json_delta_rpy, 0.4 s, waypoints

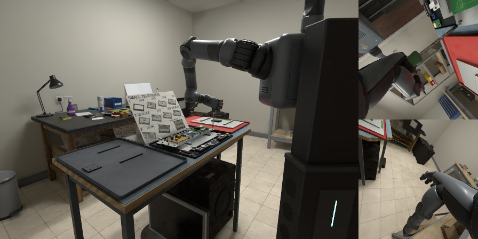R 470 -515 183, 0 0 -100, 98 21 0, 96, tips 17 -26 116, 31 121 114, 6 122 115, -20 122 111. L 580 195 182, 61 -78 -16, 79 58 19, 0, tips 23 -35 94, 25 -44 67, 6 -39 65, -13 -38 60. Base. Camera -683 453 370, 98 2 -22, 1 -100 -1

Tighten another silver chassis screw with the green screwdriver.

{"right": {"position": {"x": -0.2, "y": 0.2, "z": 0.1}, "thumb": {"thumb_x": -0.2, "thumb_y": -3.4, "thumb_z": -1.8}, "index": {"index_x": -0.5, "index_y": -0.3, "index_z": 0.5}, "middle": {"middle_x": 0.0, "middle_y": 0.0, "middle_z": 0.1}, "ring": {"ring_x": -0.4, "ring_y": -0.2, "ring_z": 0.1}}, "left": {"position": {"x": 14.1, "y": 12.6, "z": 2.7}, "rotation": {"roll": 0.4, "pitch": 0.0, "yaw": 15.4}, "thumb": {"thumb_x": 0.0, "thumb_y": -0.7, "thumb_z": 0.0}, "index": {"index_x": 0.0, "index_y": -1.4, "index_z": -3.3}, "middle": {"middle_x": 0.0, "middle_y": -1.4, "middle_z": -7.6}, "ring": {"ring_x": 0.1, "ring_y": -2.0, "ring_z": -1.3}}}
